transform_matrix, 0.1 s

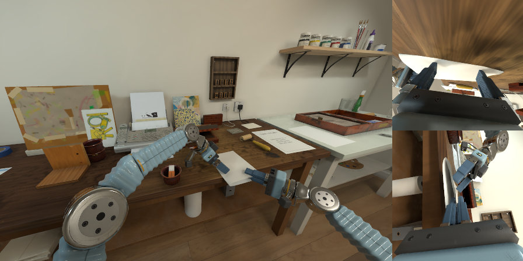R 405 -355 16, 80 60 -2, 0 4 100, 6. L 497 -273 19, 0 -67 -74, 100 0 0, 94. Camera 60 -29 390, 88 -26 -40, -29 -96 0
right matrix: -0.604 -0.002 0.797 0.405 0.797 0.039 0.603 -0.355 -0.033 0.999 -0.022 0.016; gripper: 0.006
left matrix: 0.003 1.000 -0.002 0.497 0.739 -0.004 -0.674 -0.273 -0.674 0.001 -0.739 0.019; gripper: 0.094

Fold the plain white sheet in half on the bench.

right matrix: -0.602 -0.003 0.798 0.405 0.797 0.039 0.602 -0.356 -0.033 0.999 -0.021 0.016; gripper: 0.003
left matrix: 0.006 1.000 -0.002 0.497 0.744 -0.006 -0.668 -0.272 -0.668 0.002 -0.744 0.017
